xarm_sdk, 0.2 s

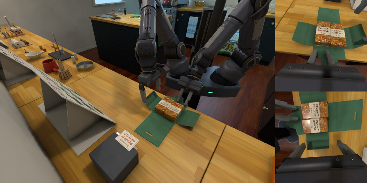R 446 -262 953, 6 14 -99, 94 -35 0, 110. L 396 -110 898, 64 -24 -73, -35 -94 0, 30. Base. Camera 951 -160 1374, -74 -26 -62, -31 95 -3
right.set_servo_cartesian([446.3, -262.5, 952.9, 179.9, -8.9, 69.3])
right.set_gripper_position(850)
left.set_servo_cartesian([396.1, -110.3, 898.0, 179.9, -42.9, -20.5])
left.set_gripper_position(228)
base.move(0.0, 0.0, 0.0)

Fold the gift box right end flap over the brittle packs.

right.set_servo_cartesian([434.8, -300.8, 948.0, 179.9, -12.6, 69.3])
right.set_gripper_position(541)
left.set_servo_cartesian([395.5, -110.9, 890.7, 179.7, -41.9, -20.5])
base.move(0.0, 0.1, 0.0)
